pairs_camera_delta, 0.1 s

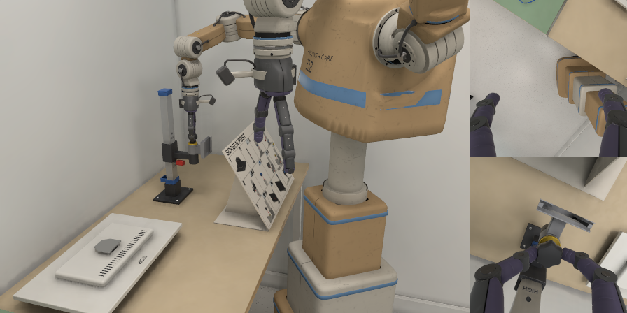R -152 -75 1413, 1 93 36, 2 36 -93, 26, tips 0 -21 145, 0 22 146. L 61 -14 650, 3 93 36, -25 -34 91, 126, tips 0 75 146, 0 -74 147. Base. Camera 1447, -3 -93 -36

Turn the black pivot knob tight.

R: position x=-1 y=+0 z=+0 rotation rx=+0.0 ry=+16.9 rz=+6.6 grip=-15 thumb thumb_x=+0 thumb_y=+30 thumb_z=-15 index index_x=+0 index_y=-44 index_z=-27 | L: position x=+0 y=+0 z=+0 rotation rx=+0.1 ry=+0.0 rz=+0.0 | base forward=+0 left=+0 turn_left=+0.0
